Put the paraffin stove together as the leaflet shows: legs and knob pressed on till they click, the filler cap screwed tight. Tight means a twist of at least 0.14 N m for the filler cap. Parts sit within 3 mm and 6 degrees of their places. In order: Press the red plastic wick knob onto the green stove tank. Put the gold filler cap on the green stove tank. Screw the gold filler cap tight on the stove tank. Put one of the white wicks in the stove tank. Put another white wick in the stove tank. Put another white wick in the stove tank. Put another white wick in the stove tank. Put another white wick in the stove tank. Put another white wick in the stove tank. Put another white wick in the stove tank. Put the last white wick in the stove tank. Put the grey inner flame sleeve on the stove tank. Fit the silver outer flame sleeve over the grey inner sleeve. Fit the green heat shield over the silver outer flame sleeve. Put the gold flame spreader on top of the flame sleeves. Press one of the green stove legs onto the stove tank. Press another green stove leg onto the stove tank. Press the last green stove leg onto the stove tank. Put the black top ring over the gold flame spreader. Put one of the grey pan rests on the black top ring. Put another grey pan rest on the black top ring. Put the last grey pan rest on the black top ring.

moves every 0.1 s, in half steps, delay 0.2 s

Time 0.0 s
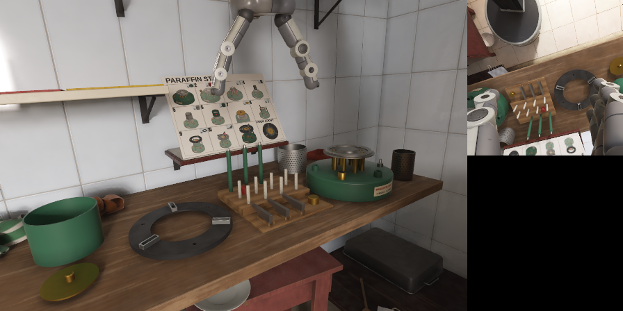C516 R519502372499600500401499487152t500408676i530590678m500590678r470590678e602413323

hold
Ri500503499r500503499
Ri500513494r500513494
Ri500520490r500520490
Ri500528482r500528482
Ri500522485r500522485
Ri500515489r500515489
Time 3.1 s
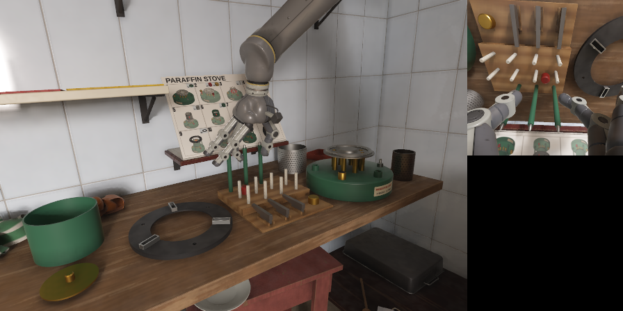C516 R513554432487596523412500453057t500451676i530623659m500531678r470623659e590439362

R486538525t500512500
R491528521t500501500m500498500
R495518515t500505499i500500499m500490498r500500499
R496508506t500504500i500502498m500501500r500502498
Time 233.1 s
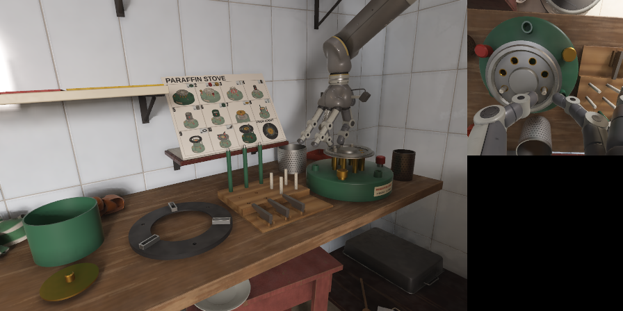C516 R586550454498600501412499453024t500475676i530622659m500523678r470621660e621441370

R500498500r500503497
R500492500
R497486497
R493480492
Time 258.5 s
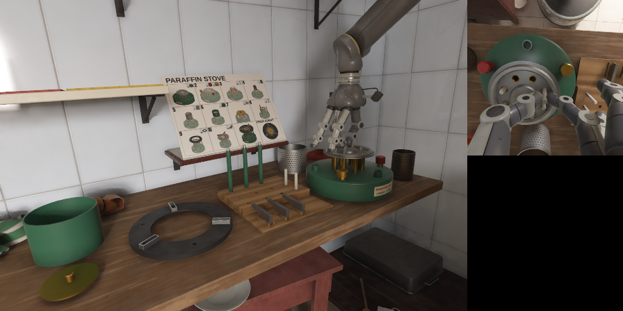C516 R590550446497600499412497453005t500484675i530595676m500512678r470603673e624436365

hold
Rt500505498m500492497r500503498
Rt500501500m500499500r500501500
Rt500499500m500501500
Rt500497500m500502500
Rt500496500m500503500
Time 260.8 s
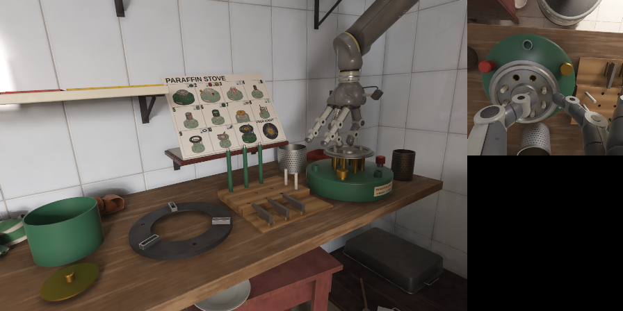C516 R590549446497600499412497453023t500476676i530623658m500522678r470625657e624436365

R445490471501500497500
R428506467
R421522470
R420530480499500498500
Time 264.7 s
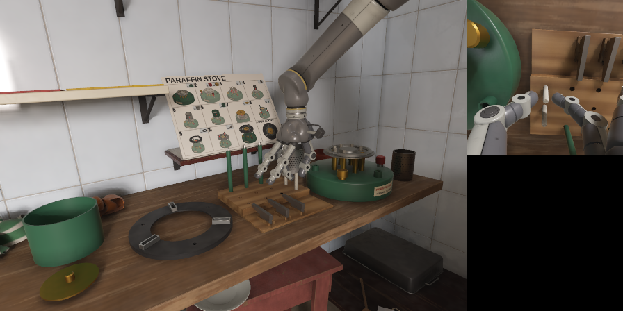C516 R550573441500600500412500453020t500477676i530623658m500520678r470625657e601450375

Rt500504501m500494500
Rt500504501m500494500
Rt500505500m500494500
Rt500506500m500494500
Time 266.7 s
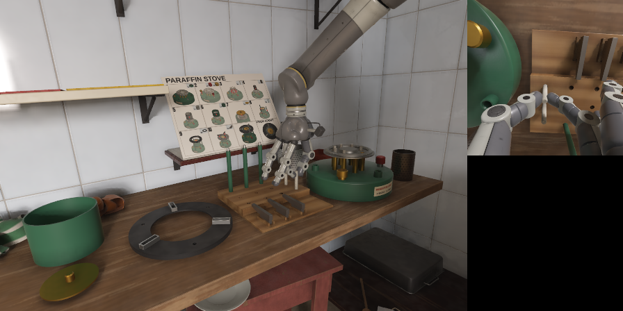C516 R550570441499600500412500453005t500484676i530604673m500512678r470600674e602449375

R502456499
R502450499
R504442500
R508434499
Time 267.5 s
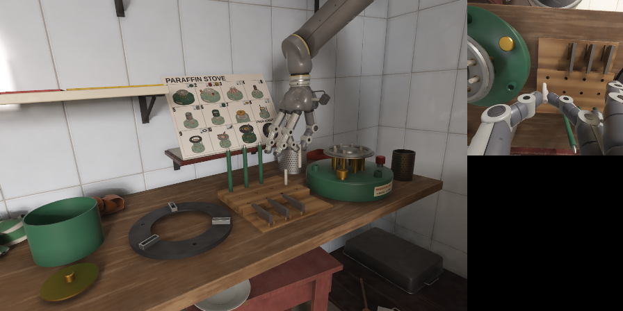C516 R554548440499600501412500453005t500484676i530608670m500512678r470596676e605439367

R579454501
R580468509
R583480516
R586492519
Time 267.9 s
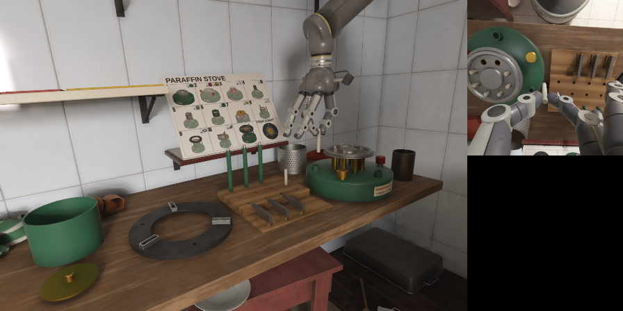C516 R571536440499600501412499453005t500484676i530608670m500512678r470596676e615431359

R589496522
R588498525
R574500522
R559504516
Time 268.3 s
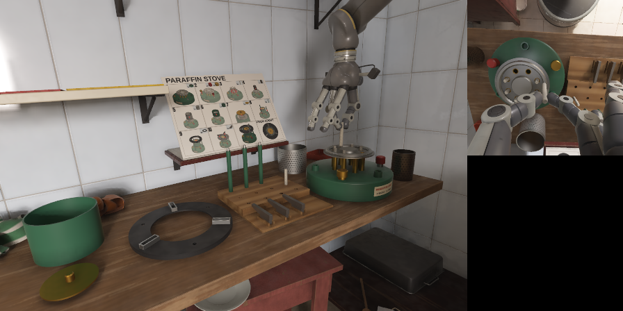C516 R588535444499600500412499453005t500484676i530608670m500512678r470596676e621430359

R547508512
R537510508
R532512505
R525512504
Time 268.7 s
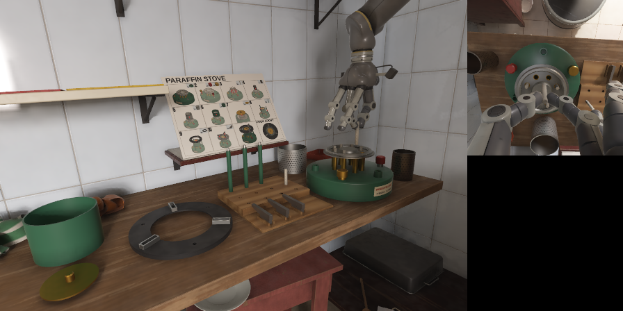C516 R601536448499600500412499453005t500484676i530608670m500512678r470596676e626431359

R518508502
R513504501
R506502500
hold
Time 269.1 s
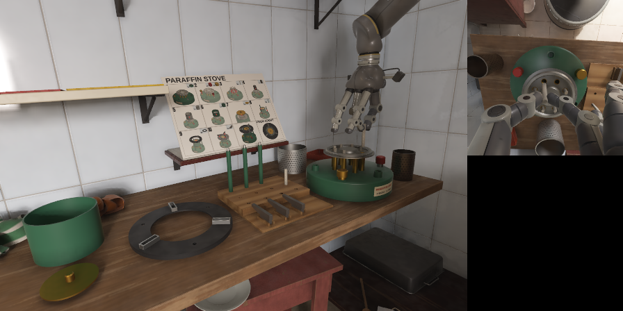C516 R606538449499600500412499453005t500484676i530608670m500512678r470596676e628432360

hold
hold
hold
R500500500
R500504500
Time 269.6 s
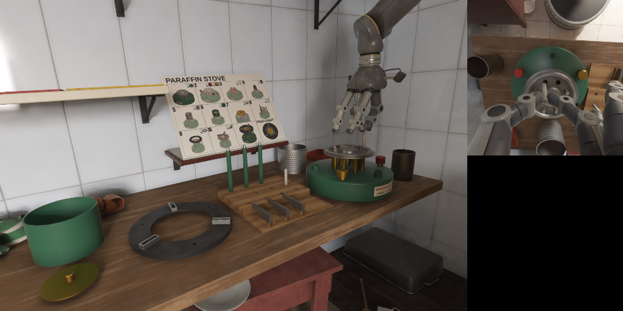C516 R606538449499600500412499453005t500484676i530608670m500512678r470596676e628432360

R498508501
R498510501499500503500
R500510500
R500510500
R500510500501500502500
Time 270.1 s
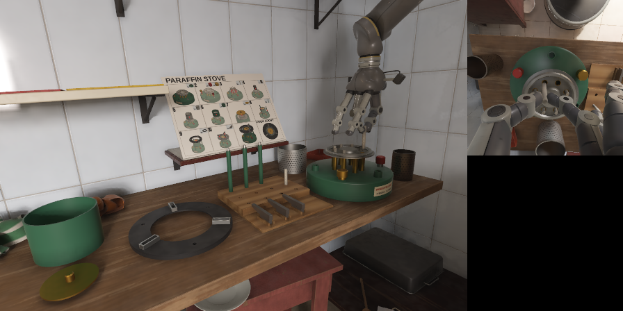C516 R606540449498600499412498453005t500484676i530608670m500512678r470596676e629433361

R500510500
R500512500
R500512500
R498510501
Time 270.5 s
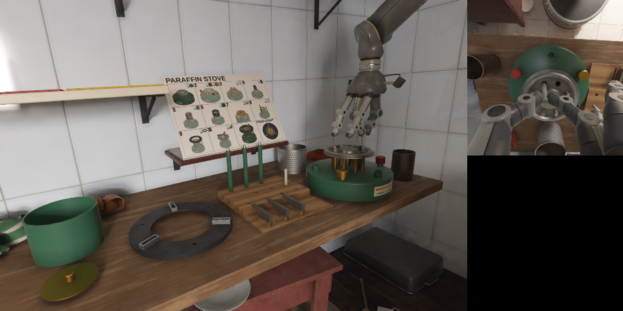C516 R606543449497600500412497453005t500484676i530608670m500512678r470596676e629433362

R500510500
R500512500
R500512500
R500512500
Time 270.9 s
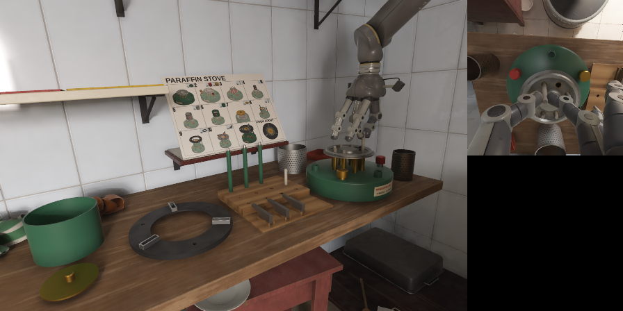C516 R606545449497600500412497453005t500484676i530608670m500512678r470596676e629434363

R500510500
R500510500
R500512500
R500512500
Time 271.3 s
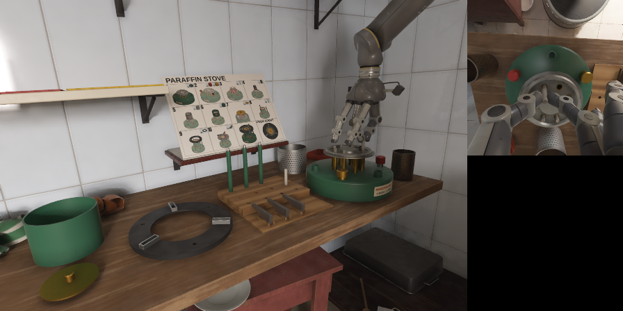C516 R606548449497600500412497453005t500484676i530608670m500512678r470596676e630435364

R500510500
R500508500
R500506500
hold
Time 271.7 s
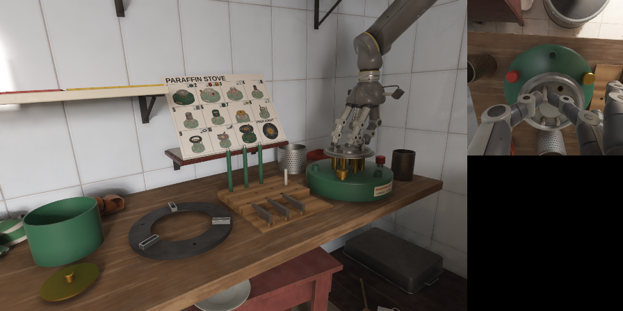C516 R606550449497600500412497453005t500484676i530608670m500512678r470596676e630436364

hold
R500500500
hold
Rt500504499m500491497
Rt500499500m500499500
Rt500498500m500501500
Rt500497500m500503500
Rt500497499m500504499
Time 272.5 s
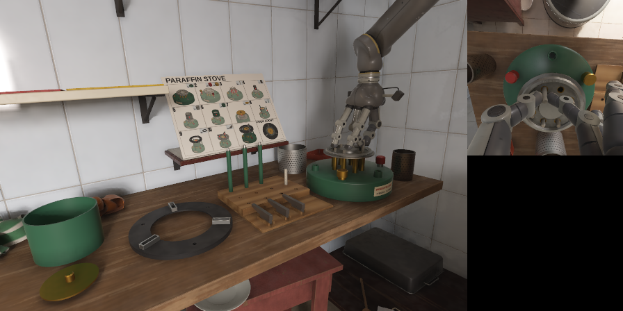C516 R606551449497600500412497453007t500483676i530608670m500513679r470596676e630436365

Rt500492499i500505497m500509499r500508496
Rt500494500i500510492r500516491
Ri500510492r500517490
Ri500508494m500502500r500516490
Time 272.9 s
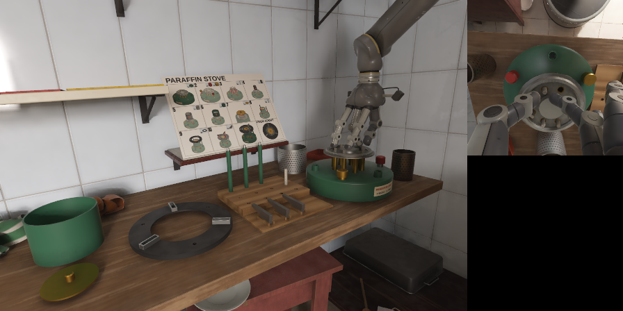C516 R606551449497600500412497453020t500477675i530610669m500520678r470602672e630436365

Rr500513491
Ri500513489r500510492
Ri500509492r500507494
Ri500505496
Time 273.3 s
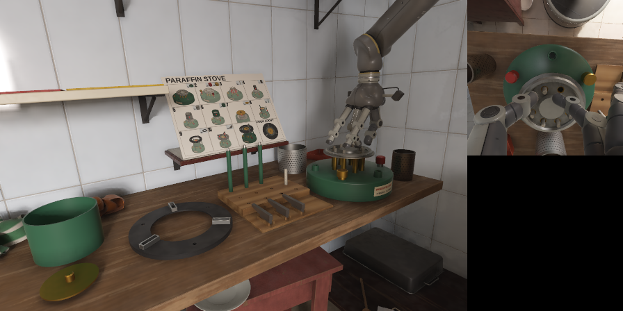C516 R606551449497600500412497453024t500476676i530617664m500522678r470619662e630436365

Ri500504496r500503498
hold
Ri500502498
hold
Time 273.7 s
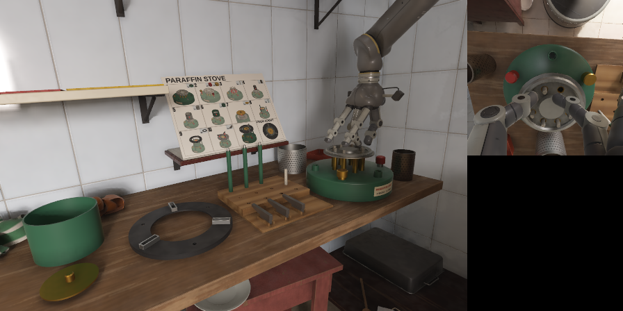C516 R606551449497600500412497453024t500476676i530624658m500522678r470625657e630436365

R500498500
R499492498
R495484498
R487478494
R471478491
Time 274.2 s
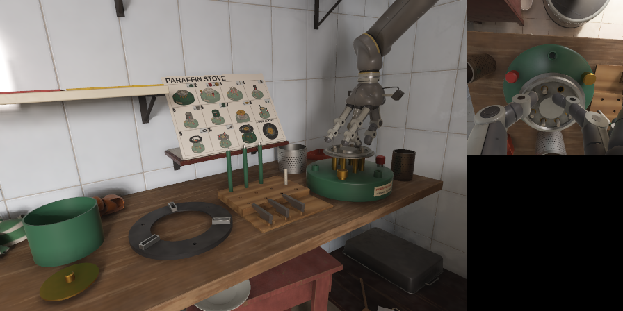C516 R606550449497600500412497453024t500476676i530625657m500522678r470625657e630435364

R455480487499500498500
R435488486499500496500
R416498486
R409508489501500497500
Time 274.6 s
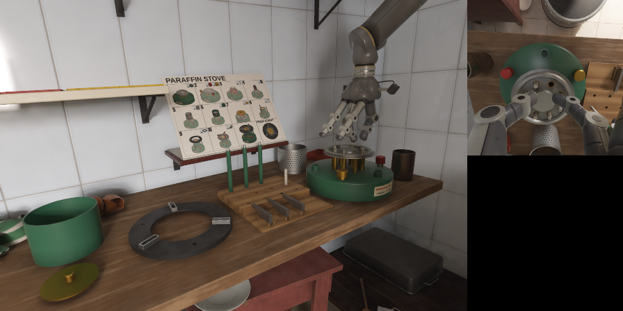C516 R600545447497600500412498453024t500476676i530625657m500522678r470625657e627433362

R410514493
R410518499
R407520502
R408524506
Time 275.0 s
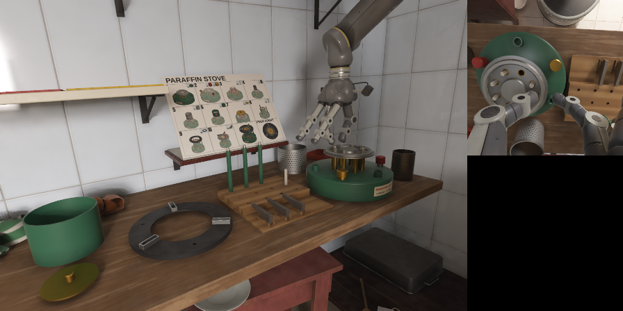C516 R578547445500600500412500453024t500476676i530625657m500522678r470625657e615436365

R416526510
R425528515
R430530519
R439532520
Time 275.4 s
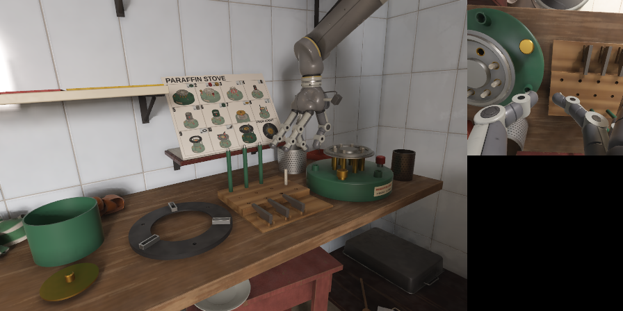C516 R561552446500600500412500453024t500476676i530625657m500522678r470625657e607442370

R451534518
R467534514
R480530510
R489524504
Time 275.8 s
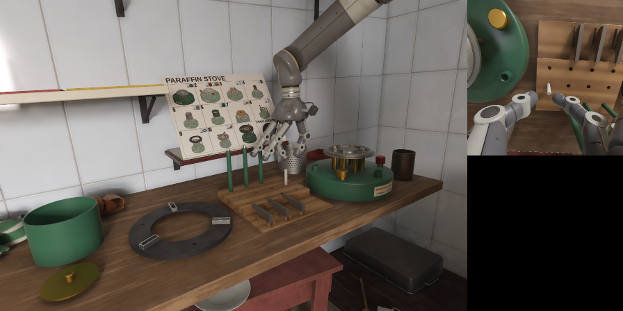C516 R546560450500600499412499453024t500476676i530625657m500523678r470625657e597453376

R496516501
R500508500
hold
hold
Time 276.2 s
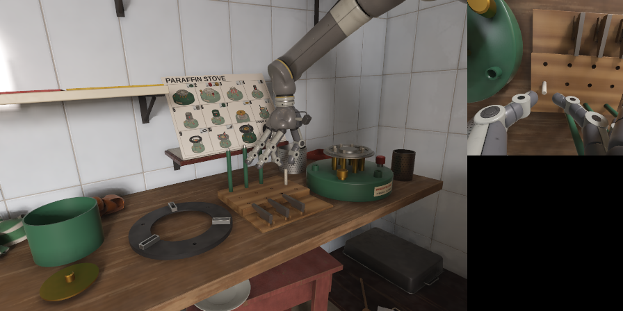C516 R544565451500600500412500453024t500476676i530625657m500522678r470625657e596456378

hold
hold
R500502500
R500504500
R500506500
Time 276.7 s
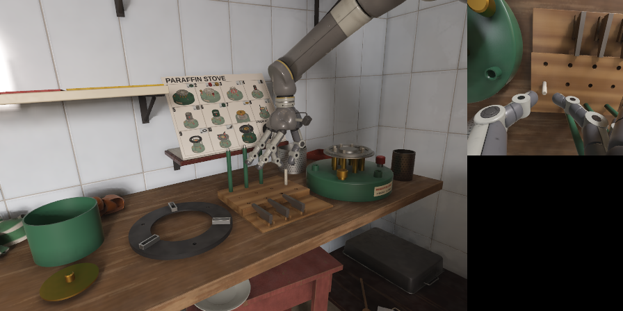C516 R544565451499600500412499453024t500476676i530625657m500522678r470625657e596456378

R500508500
R500510500
R501512502
R501512502
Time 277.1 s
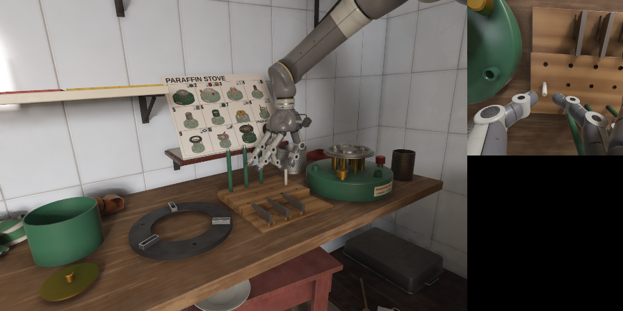C516 R544567451499600500412499453024t500476676i530625657m500522678r470625657e596457378

R501512502
R502510499
R502510499
R500510500
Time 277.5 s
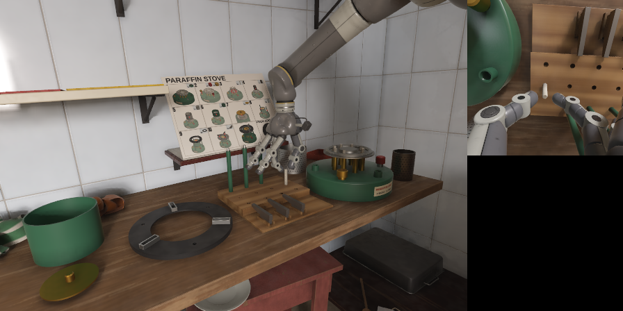C516 R544569452499600500412499453024t500476676i530625657m500522678r470625657e596458379

R501512502
R501512502
R500508500
R498506501
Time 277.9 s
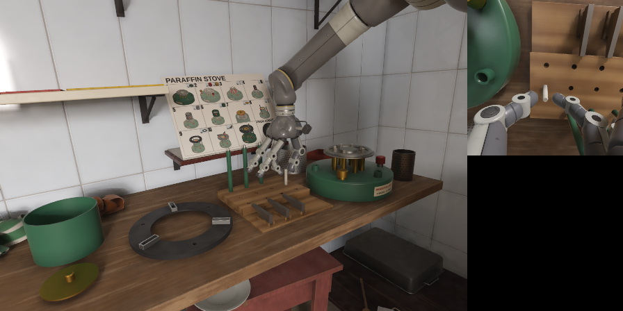C516 R544572452499600500412499453024t500476676i530625657m500522678r470625657e596459380

hold
hold
hold
Rt500502500m500498500
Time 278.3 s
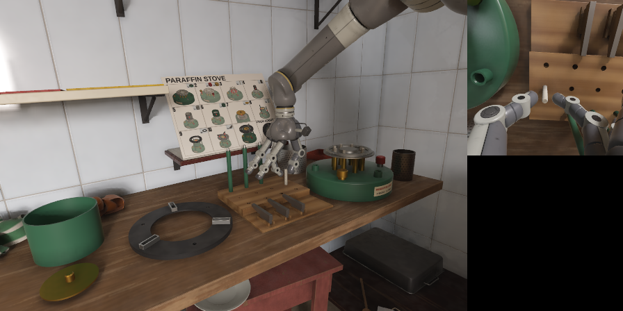C516 R544573452499600500412499453023t500476676i530625657m500522678r470625657e595460380

Rt500505500m500495500
hold
Rt500505500m500495500
Rt500505500m500495500
Rt500505500m500495500
Rt500505500m500495500
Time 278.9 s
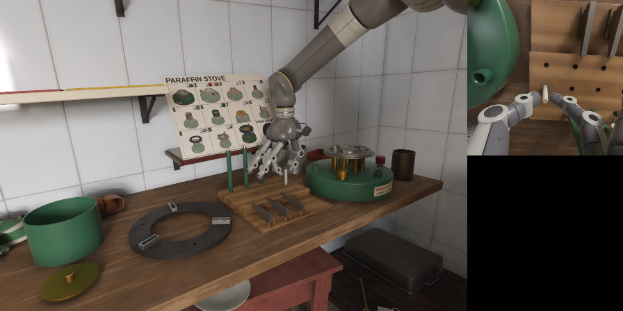C516 R544573452499600500412499453012t500481676i530625657m500517678r470625657e595460380

Rt500505500m500495500
Rt500502499i500499501m500496498
Rt500505497i500494505m500490495r500497503
Rt500508496i500493506m500485493r500492507
Rt500509496i500492506m500486494r500491508
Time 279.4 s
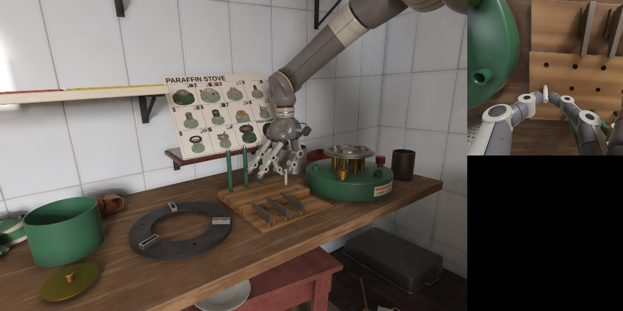C516 R544573452499600500412499453007t500484676i530624657m500514678r470625657e595460380

Ri500492506r500491507
Ri500492506r500491507
Ri500492505r500492505
Ri500492505r500493505
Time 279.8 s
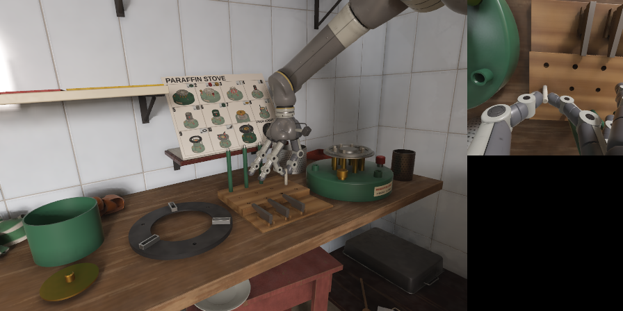C516 R544573452499600500412499453005t500485675i530615665m500513677r470615665e595460380

Ri500492505
Ri500492505r500495503
R500496500i500492505r500499501
R500492500i500493504
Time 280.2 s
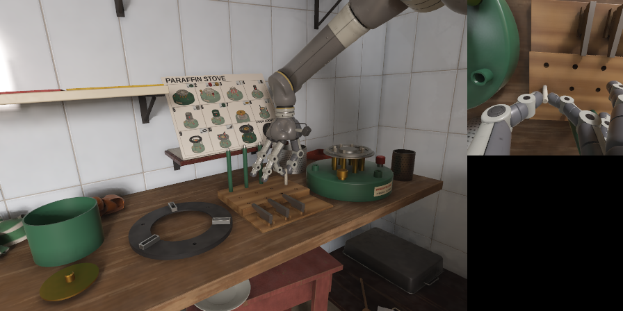C516 R544573452499600500412499453005t500485675i530605671m500513677r470608671e595460380

R502486499r500499500
R502480499i500498501r500500499
R500468500
R500458500i500499500r500496502
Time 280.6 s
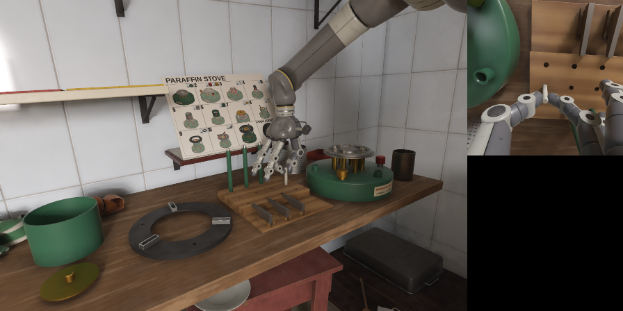C516 R544571452499600500412499453005t500485675i530598675m500513677r470606671e596459379

R500448500r500493504
R500440500
R506432500i500498501r500495502
R517432494
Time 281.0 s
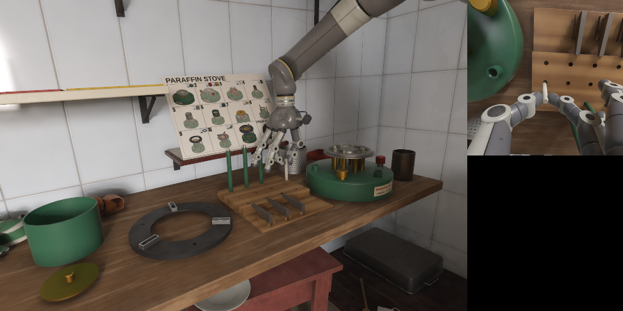C516 R544561452499600500412499453005t500485675i530596676m500513677r470601674e597453376

R532434488r500498501
R546436481i500499500r500497501
R562444477e546450470
R575452477
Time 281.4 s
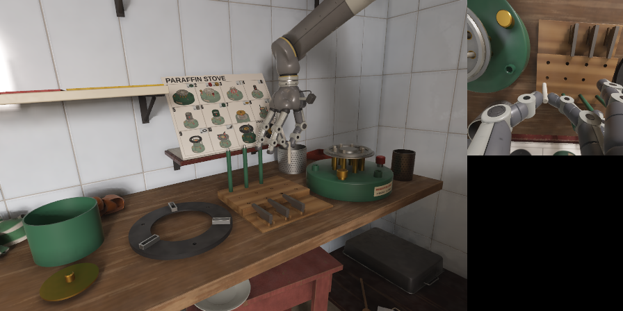C516 R549546450499600501412499453005t500485675i530595677m500513677r470597675e602444370

R586464483
R592476489
R595486497
R598494504
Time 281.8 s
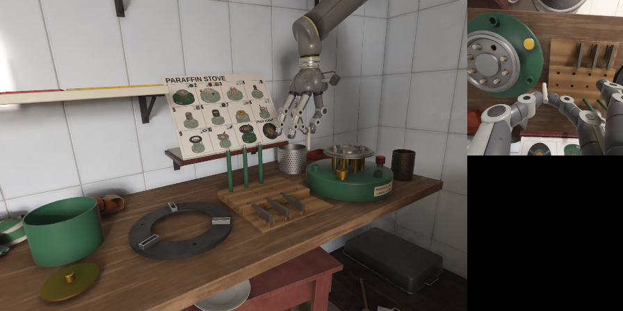C516 R566536446499600501412499453005t500485675i530594676m500513677r470594676e613434363

R589500503
R574502498
R558504496499500498500
R545510496
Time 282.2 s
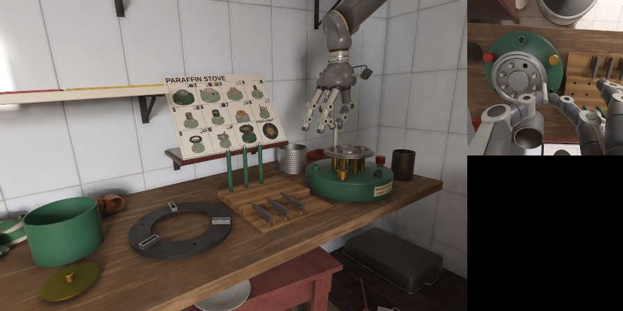C516 R586535446499600500412499453005t500485675i530594676m500513677r470594676e621431360

R538512499
R531512497
R522510496
R514506497
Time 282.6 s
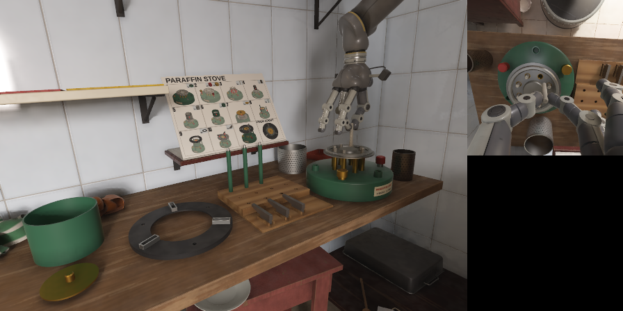C516 R596537445500600500412500453005t500485675i530594676m500513677r470594676e625430359

hold
hold
R502500499
hold
